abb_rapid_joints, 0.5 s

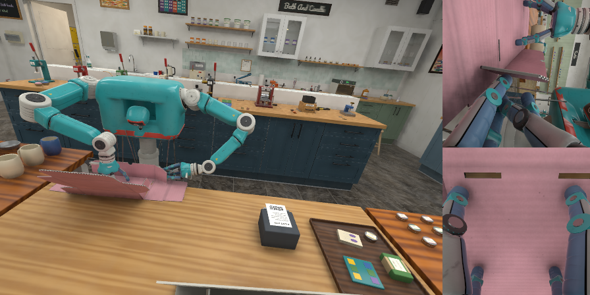R joints 83 25 -95 98 -99 68 136, 379 -37 813, 1 0 -100, -71 70 0, 126, tips 0 -72 124, 73 0 123, 0 73 123, -73 0 123. L joints 34 75 -84 113 8 36 -102, 287 190 842, 10 -97 -21, 72 -8 69, 0, tips 0 -18 115, 16 0 130, 0 -23 132, -18 0 131. Torso joints 443. Base. Camera 1126 427 1387, -91 2 -41, -2 100 9
T_ROB_R: MoveAbsJ [83.3,25.2,-94.6,98.3,-99.5,68.4,136.0], vmax, fine, tool0;
T_ROB_R: g_MoveTo 126.1;
T_ROB_R: Set_thumb [0.0,-72.2,123.9];
T_ROB_R: Set_index [73.0,0.0,123.5];
T_ROB_R: Set_middle [0.0,72.8,123.0];
T_ROB_R: Set_ring [-72.7,0.0,123.1];
T_ROB_L: MoveAbsJ [34.0,75.3,-84.0,113.4,8.0,35.7,-102.3], vmax, fine, tool0;
T_ROB_L: g_MoveTo 0.0;
T_ROB_L: Set_thumb [0.0,-18.1,114.9];
T_ROB_L: Set_index [15.9,0.0,130.3];
T_ROB_L: Set_middle [0.0,-23.5,131.5];
T_ROB_L: Set_ring [-18.0,0.0,130.8];
Set_torso [443.5];
Set_base [0.0,0.0,0.0];

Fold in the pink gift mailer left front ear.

T_ROB_R: MoveAbsJ [82.8,25.2,-94.9,98.0,-99.8,68.0,135.8], vmax, fine, tool0;
T_ROB_R: g_MoveTo 116.3;
T_ROB_R: Set_thumb [0.0,-70.0,123.9];
T_ROB_R: Set_index [70.5,0.0,124.2];
T_ROB_R: Set_middle [0.0,69.6,124.3];
T_ROB_R: Set_ring [-71.1,0.0,123.7];
T_ROB_L: MoveAbsJ [37.9,71.1,-83.7,109.9,7.5,34.3,-98.1], vmax, fine, tool0;
T_ROB_L: g_MoveTo 0.1;
T_ROB_L: Set_thumb [0.0,-21.6,112.0];
T_ROB_L: Set_index [19.3,0.0,130.7];
T_ROB_L: Set_middle [0.0,-18.0,130.5];
T_ROB_L: Set_ring [-17.9,0.0,130.8];
